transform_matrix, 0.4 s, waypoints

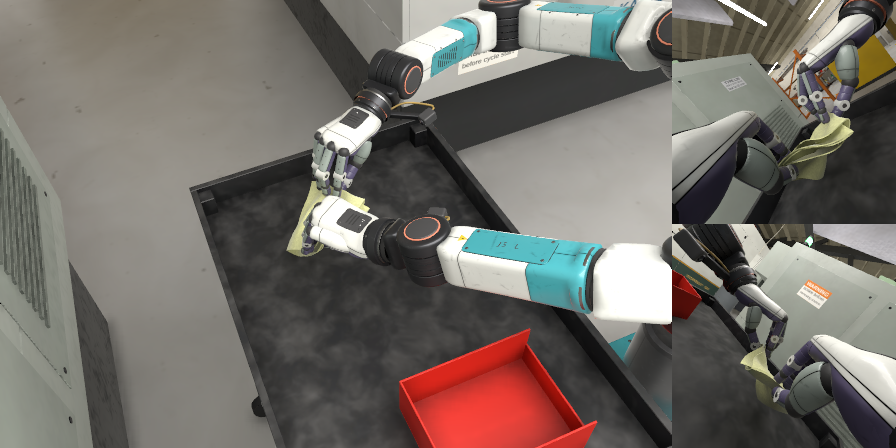R 636 -270 958, 46 27 -85, 73 42 53, 3, tips 15 38 122, 22 54 121, 4 58 122, -13 52 120, -27 52 107. L 693 -193 953, 31 -46 -83, -46 69 -55, 2, tips 17 -35 123, 21 -53 120, 4 -51 124, -13 -47 120, -27 -50 106. Camera 853 438 1698, -19 -64 -74, -93 36 -8
right matrix: -0.502 0.733 0.459 0.636 0.865 0.425 0.267 -0.270 0.001 0.531 -0.847 0.958; gripper: 0.003; thumb: 0.015 0.038 0.122; index: 0.022 0.054 0.121; middle: 0.004 0.058 0.122; ring: -0.013 0.052 0.120; little: -0.027 0.052 0.107
left matrix: -0.830 -0.463 0.311 0.693 -0.558 0.692 -0.458 -0.193 -0.003 -0.554 -0.833 0.953; gripper: 0.002; thumb: 0.017 -0.035 0.123; index: 0.021 -0.053 0.120; middle: 0.004 -0.051 0.124; ring: -0.013 -0.047 0.120; little: -0.027 -0.050 0.106

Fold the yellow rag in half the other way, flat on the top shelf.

right matrix: -0.501 0.739 0.450 0.611 0.865 0.427 0.262 -0.252 0.001 0.521 -0.854 0.910; gripper: 0.000; thumb: 0.016 0.050 0.117; index: 0.021 0.045 0.118; ring: -0.013 0.051 0.119; little: -0.027 0.053 0.107
left matrix: -0.830 -0.474 0.295 0.667 -0.558 0.709 -0.431 -0.175 -0.005 -0.522 -0.853 0.909; gripper: 0.000; thumb: 0.017 -0.056 0.115; index: 0.020 -0.045 0.118; middle: 0.005 -0.043 0.121
